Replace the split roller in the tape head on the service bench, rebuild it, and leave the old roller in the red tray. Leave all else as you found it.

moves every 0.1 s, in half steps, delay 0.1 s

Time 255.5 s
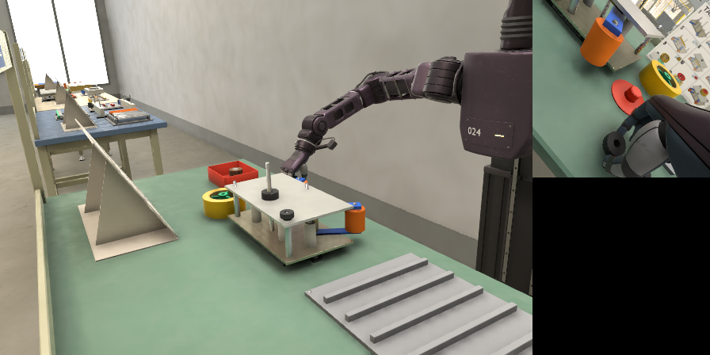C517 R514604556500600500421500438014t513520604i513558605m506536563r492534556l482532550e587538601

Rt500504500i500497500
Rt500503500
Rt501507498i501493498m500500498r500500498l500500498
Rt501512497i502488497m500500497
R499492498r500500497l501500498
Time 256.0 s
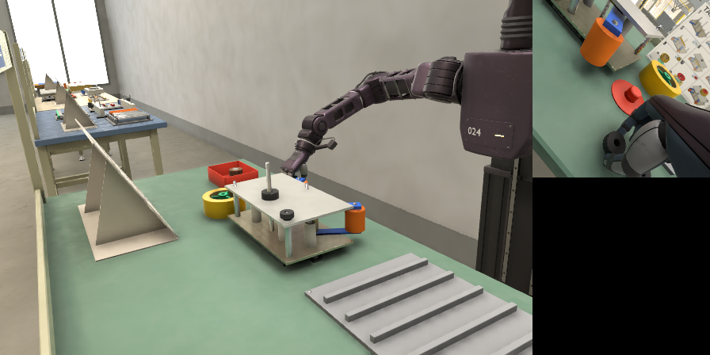C517 R514604556500600500421500438013t513521605i513558605m506536562r492534555l482532550e587538601

R501482497t500513497i501487497m500500497l501500498
R502466495502496499500t501513497m500500497r500500498
R501446491500490500500t501511497i501490497r500500498l500500498
R501432476500484500500t501506499i501494499m500500497r500500498l500500498
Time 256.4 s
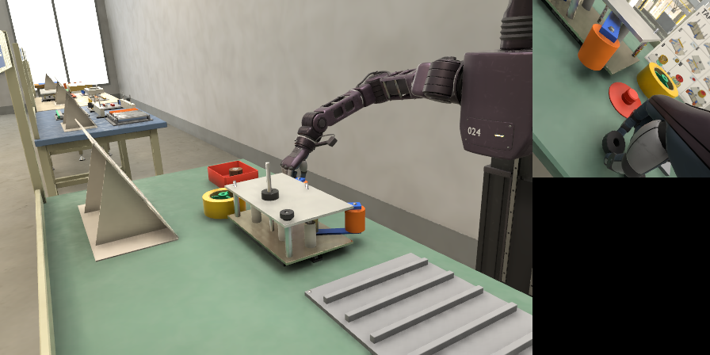C517 R514599556500600500423500437012t512522604i513556605m506536558r492534552l483532547e588538602

R502422456500480500500r500500498
R503422435500476500500t501507498i501493498m500500498r500500498l500501498
R503430419500474500500t501509498i501491498m500501498
R503442409500476500500t501510497i501490497r499501498
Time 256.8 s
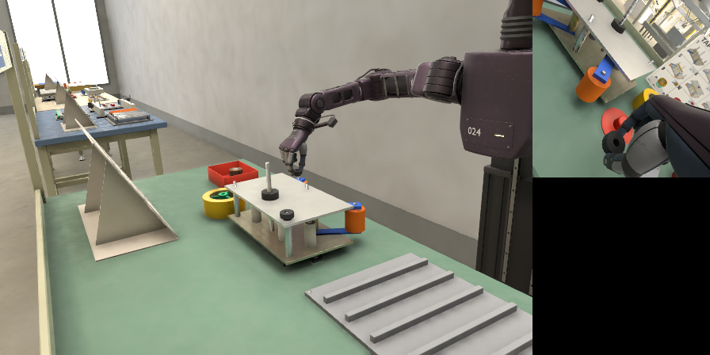C517 R515583546500600500433500426012t513522604i513557605m506537555r492533550l482533545e583535600

R503454402500476500500t501506499i501494499l500501499
R505466397500476500500i501495499
R506476395500476500500t500505499m500500501r500501500l500501500
R506484395500476500500
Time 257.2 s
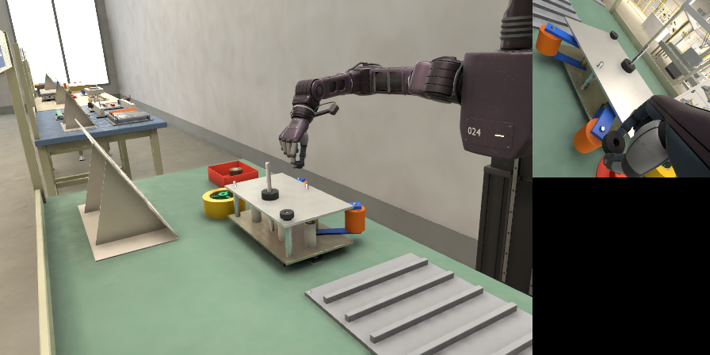C517 R515575526500600500447500415013t513522604i513557605m506537554r491534548l482534544e569529594

R506488393500476500500r500501501e429464444
R505488395500478500500t500506499i500494499e432460441
R504488400498480501500t501508498i501493498
R505492414498482501500t501509498i501491498m500500499r500501499
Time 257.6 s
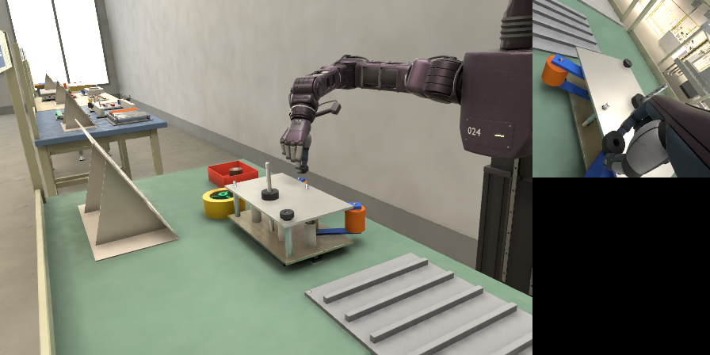C517 R516572504500600501462501407013t512522604i513557605m506537555r492535549l482535544e554521582

R505494436500486500500t501510497i501490497l500500499
R505494462500492500500t501509498i501492498m500500498r500501498
R504496483t501505499i501495499m500500499r500500499
Rm500500501r500499500
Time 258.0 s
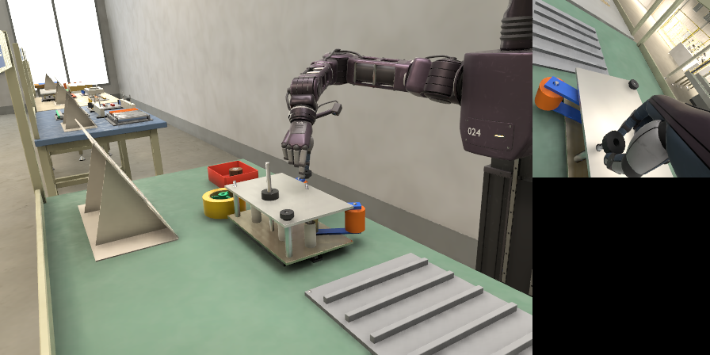C517 R516571492500600501470501405012t513522604i513557605m506537553r492536548l482535543e549519575

R502500499498500501500r500499501l500500501
hold
hold
R502498499
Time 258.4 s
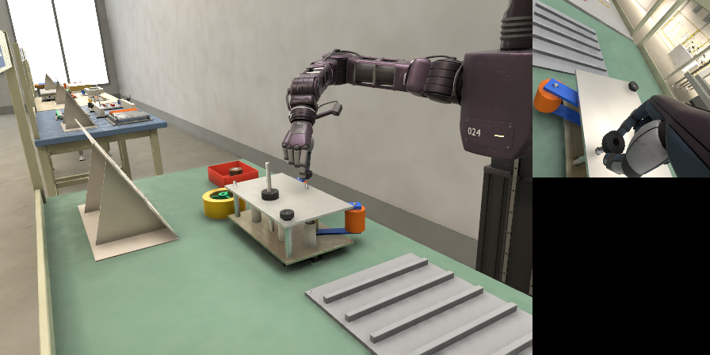C517 R516571492500600500470500405013t513522604i513557605m506537555r492535548l481535544e549519575

hold
R503498501
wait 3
R502500499
R502506499501498497500
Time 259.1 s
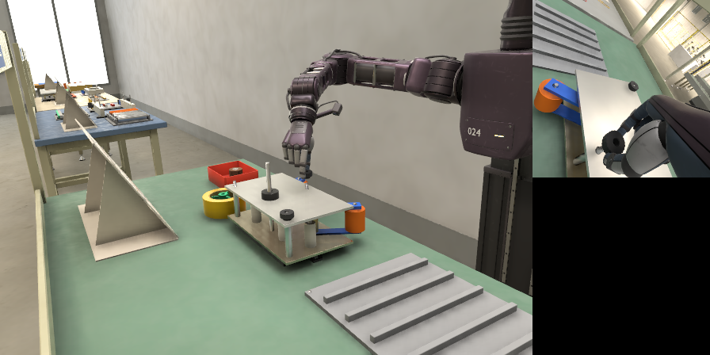C517 R517571493500600500470500405013t513522604i513557605m506537555r492535548l481535544e549519575

R502510499
R502510499
R502508499
R502508499
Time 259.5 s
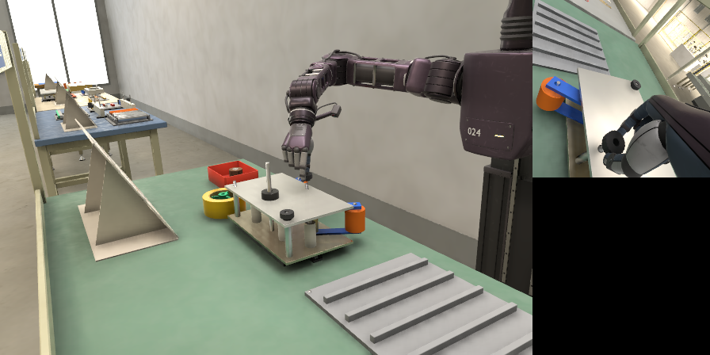C517 R516573493501600500471501404013t513522604i513557605m506537555r492535548l481535544e549520575

R501508497
R503510497
R504510499
R502510499
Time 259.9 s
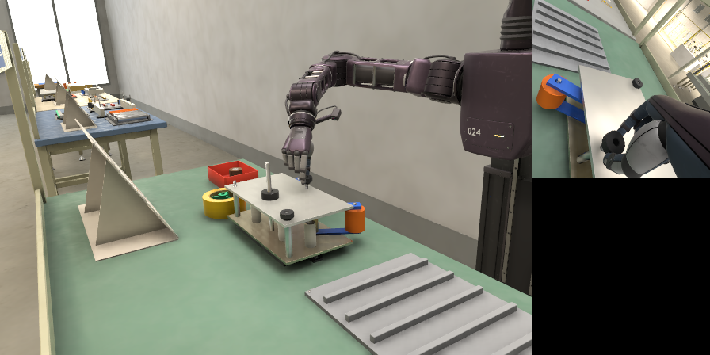C517 R516574493501600500471501404013t513522604i513557605m506537555r492535548l481535544e549520575

R502508499
R502506499
R502506499
Rt500505499m500500501r500500501
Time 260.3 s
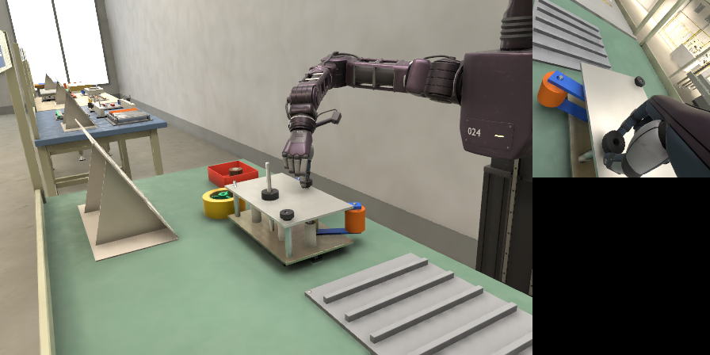C517 R516576493501600500471500404013t513522604i513557605m506537555r492535548l481535544e548521575

Ri500493499
Rt500507498i500492498
Rt501508498i501491498m500500499r500501499
Rl500500499
R502500499t501503500i501497500r500500499
Rt500499500i500501500m500500501r500499501l500500501
R503496503t500497500i500503500l500500501
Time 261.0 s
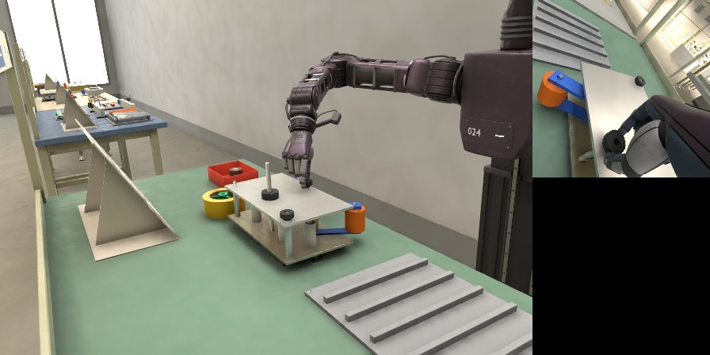C517 R516577493501600500471500404013t513522604i513558605m506537554r492535548l481535544e548521575

R504492509t500495500i500505500
R499492524t500488500i500512500m500499503r500500502l501499502
R494496539i500511499m500499504r500498503l501499503
R497500542i501508499m500500505r500498503l500500503
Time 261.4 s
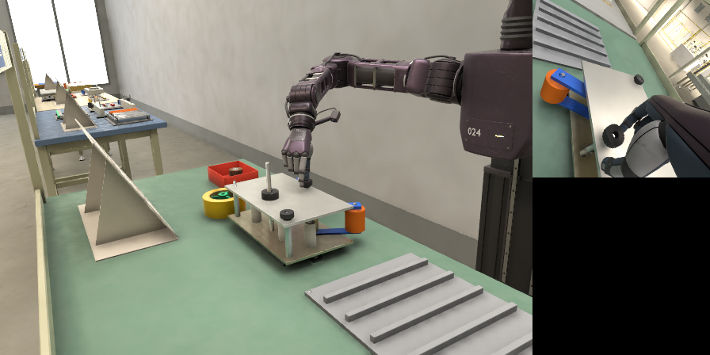C517 R516576497501600500471501404029t513512604i512572605m506537558r492534551l482534546e551522578

R506500538m500500504r500499503l500500502
R521498526501500502500i501499500
R535498514i501495501r500501502l501499502
R542498497i502493501l500500501
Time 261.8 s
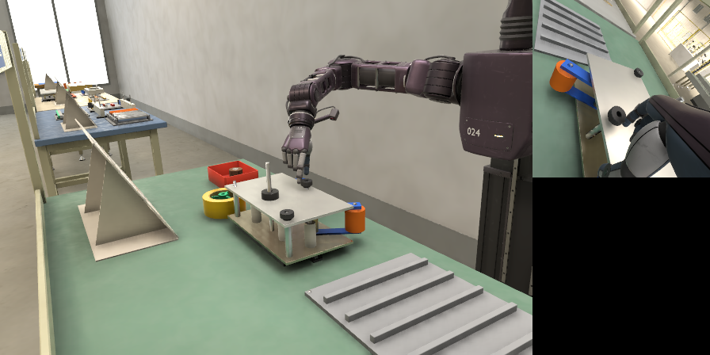C517 R517576503500600500470500405035t513509604i510578604m506537562r492533554l482534548e555523582

R546500476i504492501l500500501
R541500461i504494501m500500501r500500501l500500501
R512500454i503503501e477482474
R481502467i501504501e477482474
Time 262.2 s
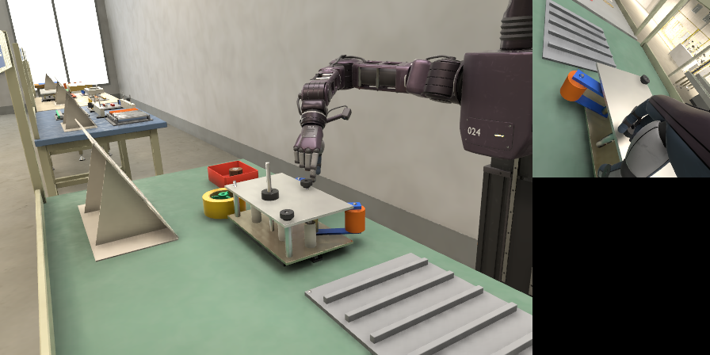C517 R524576498500600500471500404030t513509604i514567605m506536562r492534555l482533550e554522581

R464502484i500503500
R463500504i500504500
R465500520i497500499
R480500531i497497500
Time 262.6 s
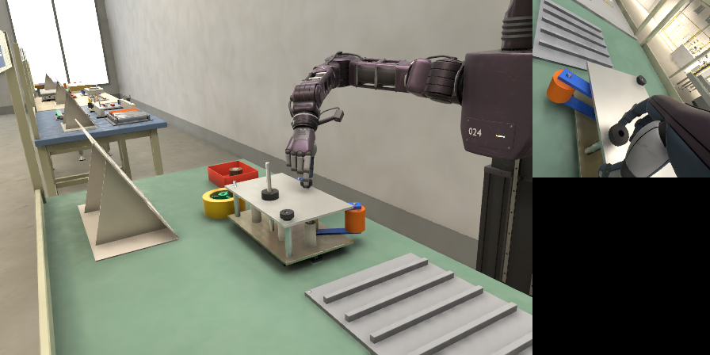C517 R516576498500600500471500404034t513509604i516576605m506536563r492534555l482533550e552521579

R501500536i497493500
R522500528500500500500i499492500
R535500514i500492500
R541500495i501493500
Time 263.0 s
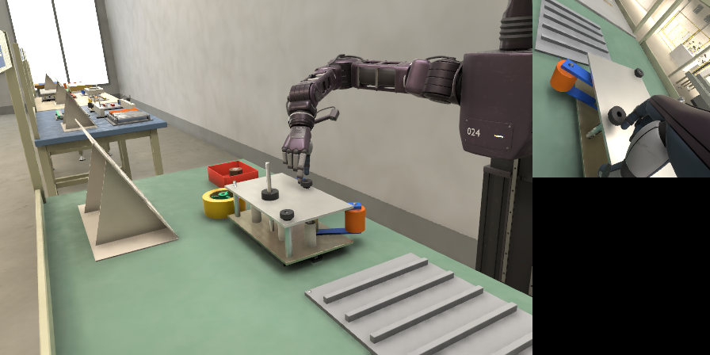C517 R518576504500600500471500404031t513509604i511569605m506536563r492534555l482533550e556523584

R541498478
R523500465i502502501
R501500463i501504501
R480500471i501507501
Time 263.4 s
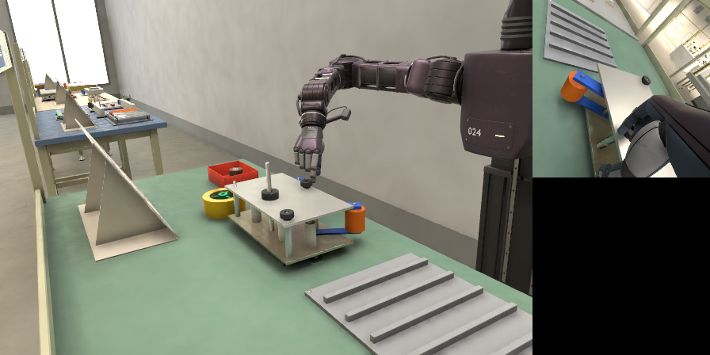C517 R523576499500600500471500404027t513509604i514562605m506536563r492534555l482533550e554523581

R468500483i499509500
R460500501i499511500
R455502517i497511500
R471504530i496501499
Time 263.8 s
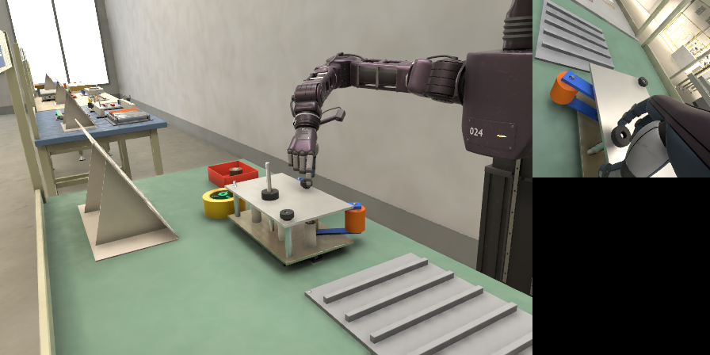C517 R517576498500600500472500404035t513509604i515577605m506536563r492534555l482533550e552522579

R497500536i497496500
R522498528i497495500
R537498513i499494500
R541498495i501492500
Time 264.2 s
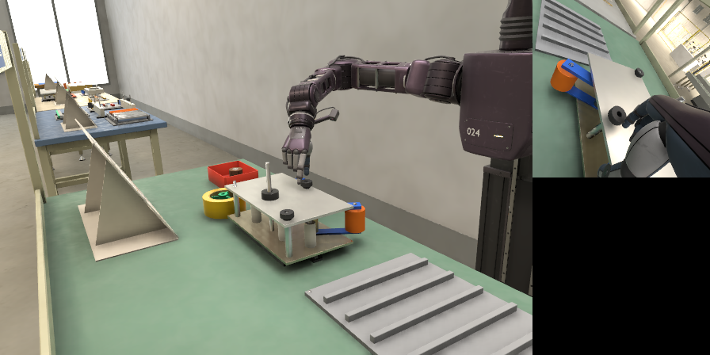C517 R518576504500600500470500405033t513509604i510574605m506536563r492534555l482533550e556524584

R544500476
R527500464i501501501e485490484
R504502460i501504501e477482474
R480502469i501507501e477486474
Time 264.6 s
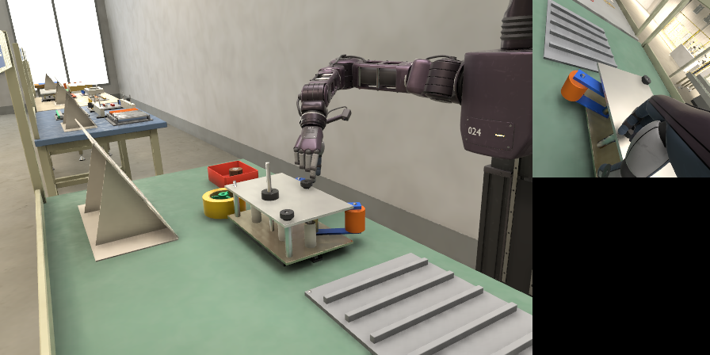C517 R523576499500600500471500404027t513509604i513560605m506536563r492534555l482533550e554522581

R465502481i500511501
R457502499i498512500
R455502517i496511499
R474502532i496501499
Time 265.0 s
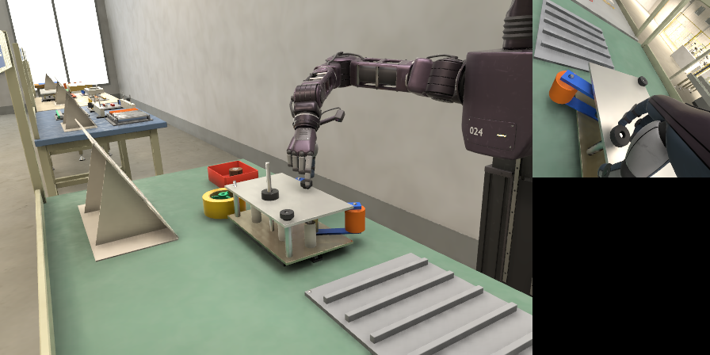C517 R517576498500600500472500404034t513509604i514576605m506536563r492534555l482533550e552522579

R499500537i497497500
R523498526i499496500
R537498512i501495501
R538500494i502495501
